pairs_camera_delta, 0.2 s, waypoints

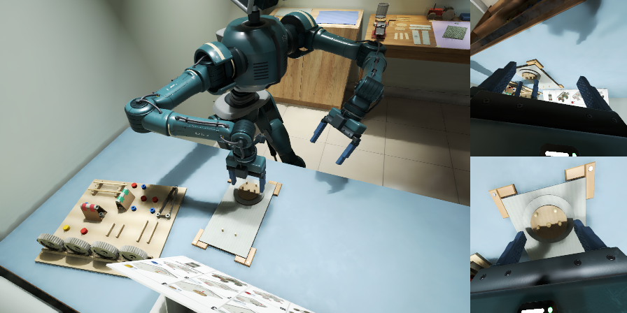R 41 90 849, 9 72 69, 92 21 -34, 86. L 290 -22 835, -43 80 41, 46 59 -67, 110. Base. Camera 712, -9 -72 -69

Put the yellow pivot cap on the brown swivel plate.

R: position x=-15 y=-22 z=-24 rotation rx=-0.5 ry=-0.1 rz=+0.1 grip=+7
